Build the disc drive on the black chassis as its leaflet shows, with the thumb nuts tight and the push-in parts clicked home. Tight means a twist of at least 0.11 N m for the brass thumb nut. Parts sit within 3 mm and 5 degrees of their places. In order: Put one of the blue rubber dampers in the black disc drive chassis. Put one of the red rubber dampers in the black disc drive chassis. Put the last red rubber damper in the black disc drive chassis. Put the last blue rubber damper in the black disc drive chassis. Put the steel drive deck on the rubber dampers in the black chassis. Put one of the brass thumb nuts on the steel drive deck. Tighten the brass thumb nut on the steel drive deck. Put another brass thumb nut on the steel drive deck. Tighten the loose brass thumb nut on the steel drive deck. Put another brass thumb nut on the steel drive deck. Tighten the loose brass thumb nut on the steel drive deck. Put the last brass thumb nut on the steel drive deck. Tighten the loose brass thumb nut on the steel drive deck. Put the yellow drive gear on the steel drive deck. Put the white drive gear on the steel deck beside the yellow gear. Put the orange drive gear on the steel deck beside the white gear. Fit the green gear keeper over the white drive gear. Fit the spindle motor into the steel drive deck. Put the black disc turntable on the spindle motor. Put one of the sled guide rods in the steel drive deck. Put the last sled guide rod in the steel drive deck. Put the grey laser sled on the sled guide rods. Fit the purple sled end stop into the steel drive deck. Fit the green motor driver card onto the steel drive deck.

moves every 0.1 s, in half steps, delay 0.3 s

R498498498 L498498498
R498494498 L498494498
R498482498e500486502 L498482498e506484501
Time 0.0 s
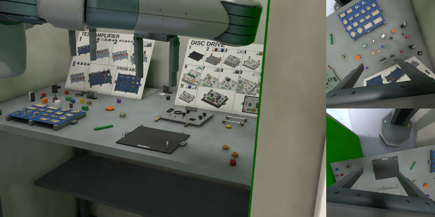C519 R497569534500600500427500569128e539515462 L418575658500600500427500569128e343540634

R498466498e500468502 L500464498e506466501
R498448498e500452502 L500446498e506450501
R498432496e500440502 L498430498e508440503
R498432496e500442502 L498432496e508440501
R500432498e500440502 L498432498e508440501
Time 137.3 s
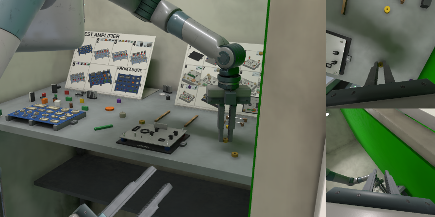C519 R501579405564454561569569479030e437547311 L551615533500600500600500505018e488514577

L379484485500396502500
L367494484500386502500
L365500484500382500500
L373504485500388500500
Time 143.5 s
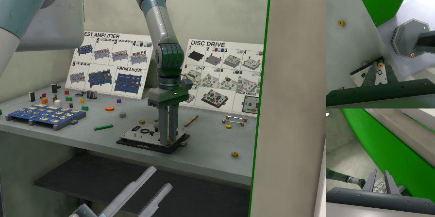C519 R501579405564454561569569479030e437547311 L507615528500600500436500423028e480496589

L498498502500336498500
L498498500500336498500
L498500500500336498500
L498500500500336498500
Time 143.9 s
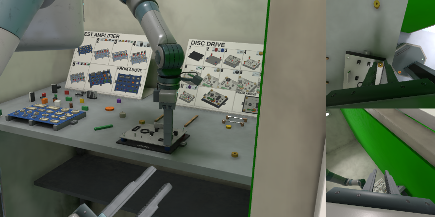C519 R501579405564454561569569479030e437547311 L506615528500600500513500401028e471505591

L498500500500336500500e462544499
L498498500500336500500
L498498500500336500500
L498498500502336498500
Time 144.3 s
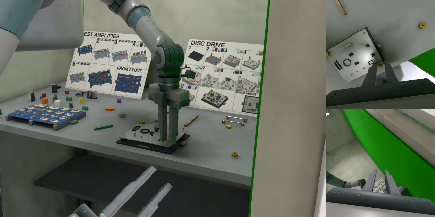C519 R501579405564454561569569479030e437547311 L506615528500600500579500438028e465511592

L498500500502336498500e466540493
L498500500500336498500
L498500500500334498500
L498498500500334500500
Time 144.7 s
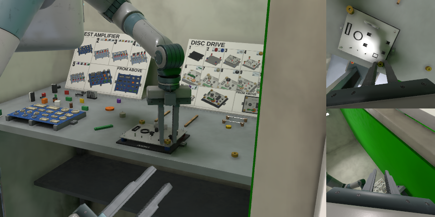C519 R501579405564454561569569479030e437547311 L506615528500600500594500533028e458519591

L498498498500336500500e469540487
L498498498500336500500
L498500500500336498500
L498500500500336498500
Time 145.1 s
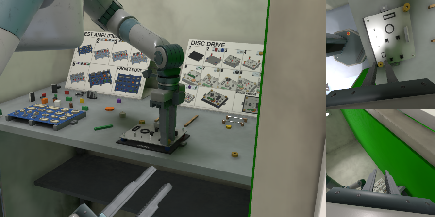C519 R501579405564454561569569479030e437547311 L506615528500600500533500594028e452525589

L498500500500336498500e470542481
L498498500500338498500
L498498498500348500500
L498498500500372500472
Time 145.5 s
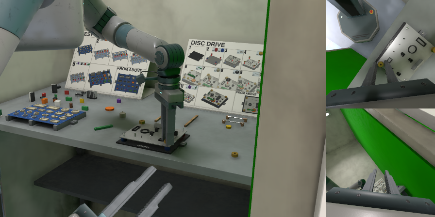C519 R501579405564454561569569479030e437547311 L506615528500600500457500590028e448530587

L498498500500444500500
L500500500500522498500e508490505
L500500500500594500500
L500500500500636500500
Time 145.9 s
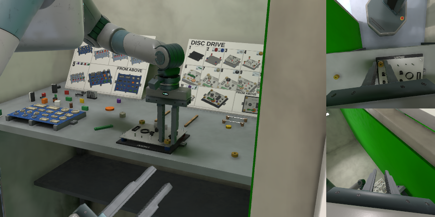C519 R501579405564454561569569479030e437547311 L506615528499600500402499522019e443538583

L500498500500656500500
L500498500500662500500e532456521
L500498500500664500500
L500498500500666500500
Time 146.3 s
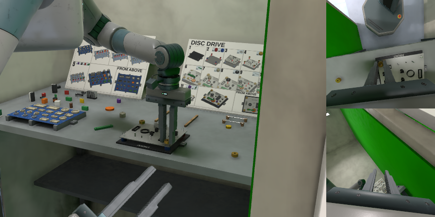C519 R501579405564454561569569479030e437547311 L506615528500600500421500562019e446533586

L500498498500666500500e535456515
L500498498500666500500
L500498498500666500500
L500498498500666500500
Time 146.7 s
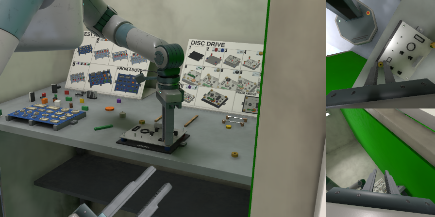C519 R501579405564454561569569479030e437547311 L506615528500600500498500600019e451526589

L500498498500666500500e537456509
L500498498500664500500
L500498498500664500500
L500498498500664500500
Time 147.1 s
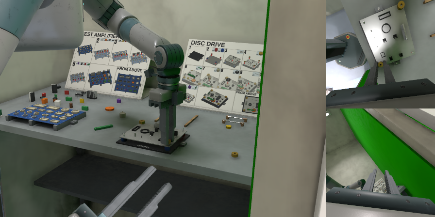C519 R501579405564454561569569479030e437547311 L506615528500600500570500572019e455522590

L500498498500666500500e542454504
L498498498500666500500
L498498498500666500500
L498498498500664502500
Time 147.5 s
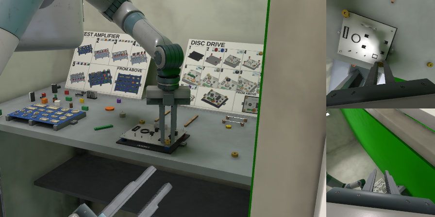C519 R501579405564454561569569479030e437547311 L506615528500600501600500491019e461515591

L498498498500664502500
L498498498500664502500e553448491
L498498498500664500500
L498498498500662500500
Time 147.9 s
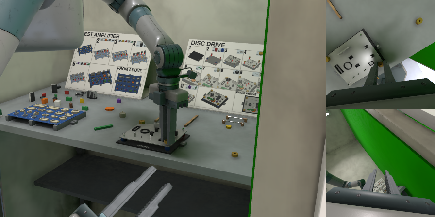C519 R501579405564454561569569479030e437547311 L506615528500600500546500411019e469506591

L498498498500652500500
L498498498500634500500
L498498500500594500500
hold
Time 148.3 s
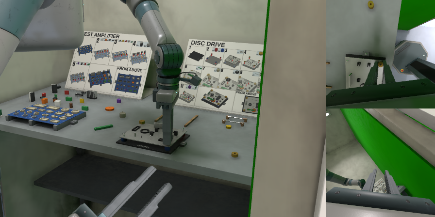C519 R501579405564454561569569479030e437547311 L506616528500600500460500408019e477498590

hold
hold
L498498500500502500500
hold
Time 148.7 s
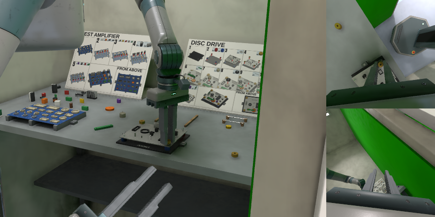C519 R501579405564454561569569479030e437547311 L506616528500600500421500439019e481494588

hold
L498498500500464500515
L498498498500424500509
L498498498500380500500
L498498500500356500500
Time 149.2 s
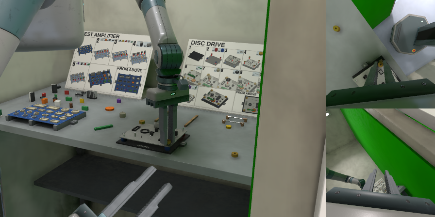C519 R501579405564454561569569479030e437547311 L506616528500600500420500440019e481494588

L498498500500344500500
L498498502500338498500
L498500500500336498500e455548506
L498500500500336498500
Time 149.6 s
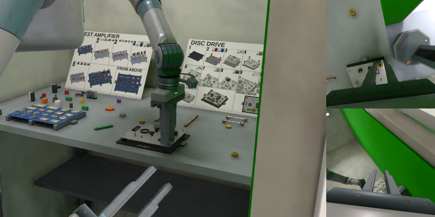C519 R501579405564454561569569479030e437547311 L506615528500600500469500405028e474501591

L500500500500336498500
L498498500500336500500
L498498500500336500500
L498498500500336500500
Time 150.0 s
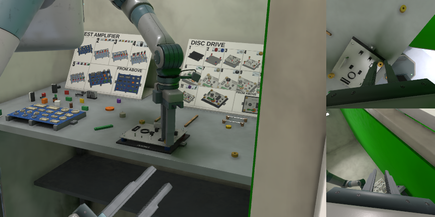C519 R501579405564454561569569479030e437547311 L506615528500600500554500416028e467508592

L498500500502336498500e466542495
L498500500502336498500
L498500500500336498500
L500498498500334498500
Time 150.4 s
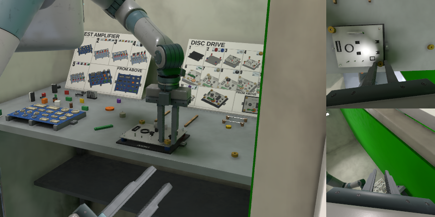C519 R501579405564454561569569479030e437547311 L506615528500600500599500489028e460516591

L498498500500334500500e467540489
L498498500500336500500
L498500500500336500500
L498500498500336498500
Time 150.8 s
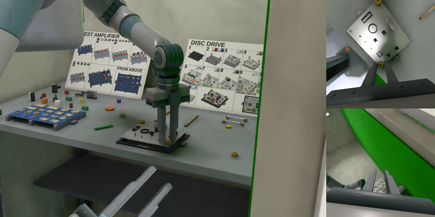C519 R501579405564454561569569479030e437547311 L506615528500600500571500571028e455522590

L498500498500336498500e469540485
L498498498500336498500
L500498500500336498500
L498498500500338500500
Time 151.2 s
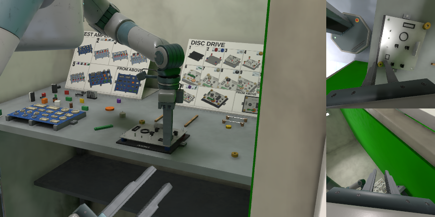C519 R501579405564454561569569479030e437547311 L506615528500600500489500599028e449529588

L498500500500348500500e472540479
L498498500500372500472
L498498500500444498500
L500498498500522498500
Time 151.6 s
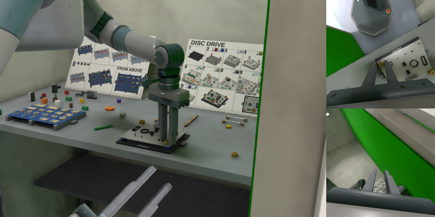C519 R501579405564454561569569479030e437547311 L506615528500600500416500554028e445536585

L500498498500594500500
L500498500500636500500e530460521
L500498500500656500500
L500498500500662500500
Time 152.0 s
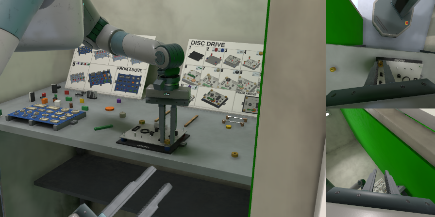C519 R501579405564454561569569479030e437547311 L506615528500600500404500529018e444536584

L500498500500664500500
L500498498500664500500e537454517
L500498498500666500500
L500498498500666500500
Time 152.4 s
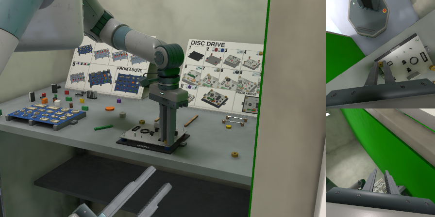C519 R501579405564454561569569479030e437547311 L506615528500600500446500584018e448531587

L500498498500666500500
L500498498500664500500
L500498498500664500500e537458509
L500498498500664500500
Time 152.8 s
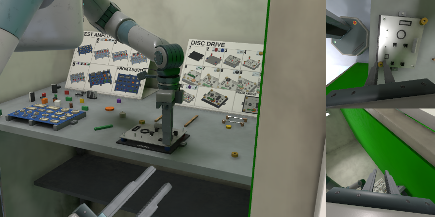C519 R501579405564454561569569479030e437547311 L506615528500600500532500595018e453524589

L500498498500666500500
L500498498500666500500
L500498498500666500500e540454504
L500498498500664500500
